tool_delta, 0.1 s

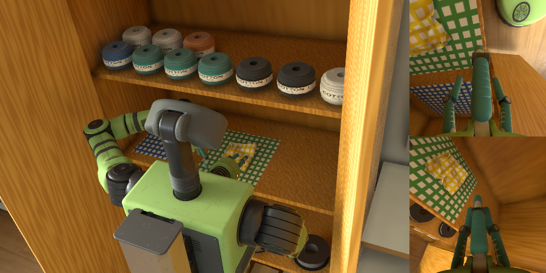R -5 950 1086, 43 35 84, 16 -94 31, 24. L -159 1018 1179, 5 100 5, -18 6 -98, 75. Camera 1073, -8 61 79, 99 13 0

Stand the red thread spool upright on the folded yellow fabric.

R500500500 L496498502500500500500
